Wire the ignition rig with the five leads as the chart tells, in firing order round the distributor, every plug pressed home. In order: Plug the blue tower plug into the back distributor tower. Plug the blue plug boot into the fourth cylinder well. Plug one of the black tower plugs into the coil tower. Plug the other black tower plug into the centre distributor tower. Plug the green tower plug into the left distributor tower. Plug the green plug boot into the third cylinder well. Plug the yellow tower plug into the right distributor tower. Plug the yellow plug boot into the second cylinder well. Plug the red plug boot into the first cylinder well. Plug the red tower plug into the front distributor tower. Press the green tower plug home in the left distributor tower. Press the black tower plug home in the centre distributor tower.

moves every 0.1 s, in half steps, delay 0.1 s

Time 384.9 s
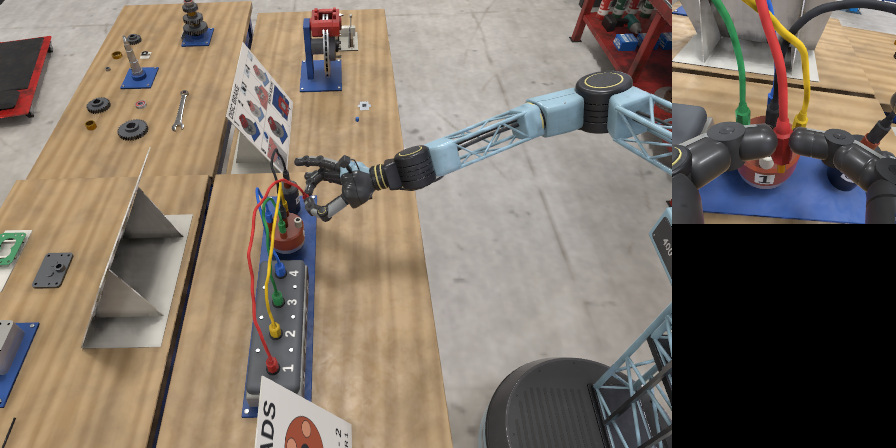C550 R472723459406535502498491600008t500483658i530594676m500514660r470594677e647679488

Re486448510
Re484444509
R499500498e483444507
Re481444506
Re480444504
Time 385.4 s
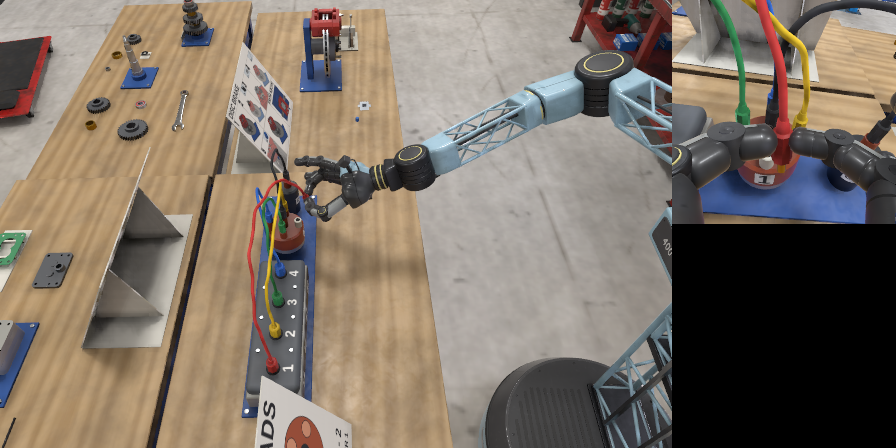C550 R472723459406534502498491600008t500483658i530594676m500514660r470594677e642665490

Re480444502
Re477444500
Re479446500
Re479446498
Re474444495
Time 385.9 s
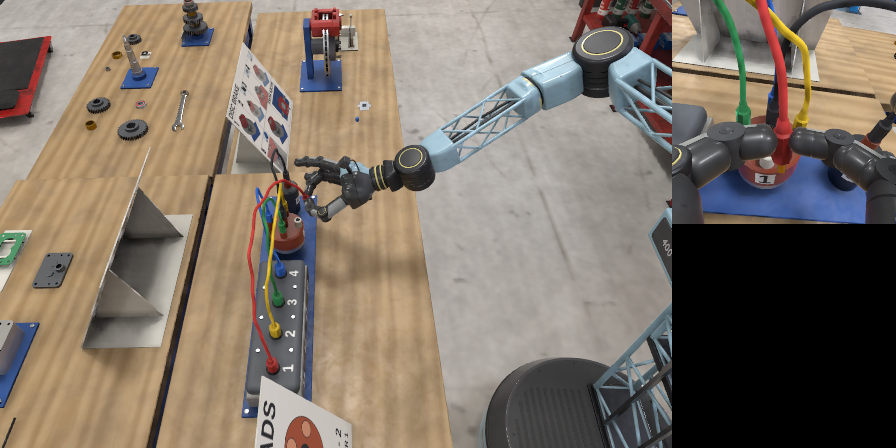C550 R472723459406534502498491600008t500483658i530594676m500514660r470594677e637652491

Re473444493
Re472442491
Re472440490
Re469446488
Re469448486
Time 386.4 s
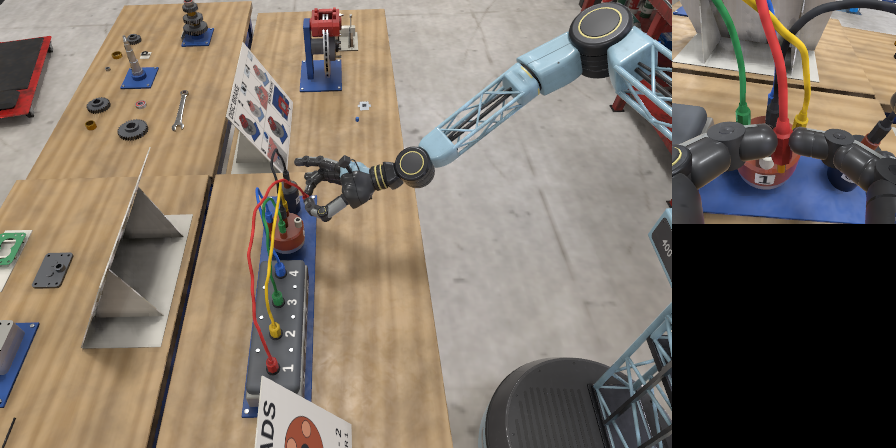C550 R472723459406534501498491600008t500483658i530594676m500514660r470594677e632641489

hold
hold
hold
hold
hold
R499500498499502502500
